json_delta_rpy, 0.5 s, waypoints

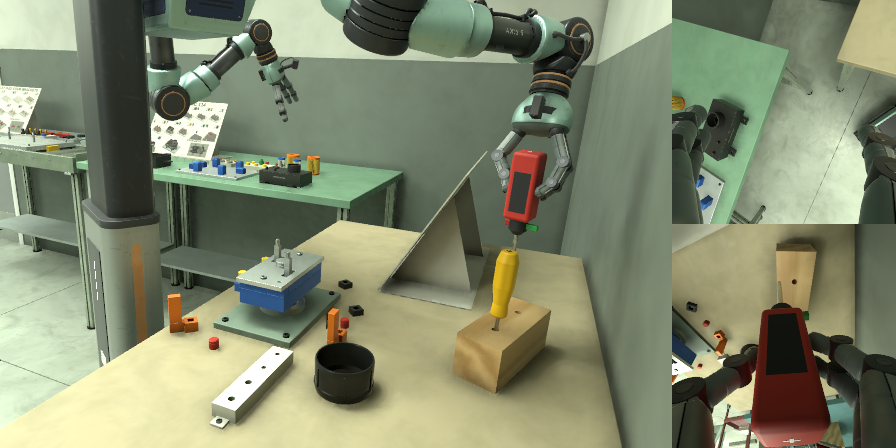R 340 -634 274, -34 -10 -94, 23 -97 2, 36, tips 0 -26 144, 12 27 146, -12 27 146. L 464 262 338, 47 0 -88, -63 -70 -33, 126, tips 0 76 145, 12 -74 147, -12 -74 147. Base. Camera -363 -1042 418, 60 75 -28, 79 -61 5

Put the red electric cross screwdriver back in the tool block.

{"right": {"position": {"x": -7.0, "y": -26.5, "z": -24.9}, "rotation": {"roll": -1.2, "pitch": 0.8, "yaw": -2.2}, "grip": 0.16, "thumb": {"thumb_x": 0.0, "thumb_y": 28.9, "thumb_z": -12.9}, "index": {"index_x": 0.0, "index_y": -24.0, "index_z": -8.0}, "middle": {"middle_x": 0.0, "middle_y": -24.3, "middle_z": -8.4}}, "left": {"position": {"x": -0.9, "y": 0.7, "z": 0.1}, "rotation": {"roll": -0.7, "pitch": -0.1, "yaw": -0.4}, "thumb": {"thumb_x": 0.0, "thumb_y": -0.4, "thumb_z": 0.0}}, "base": {"forward": -0.4, "left": 0.2, "turn_left": 0.0}}
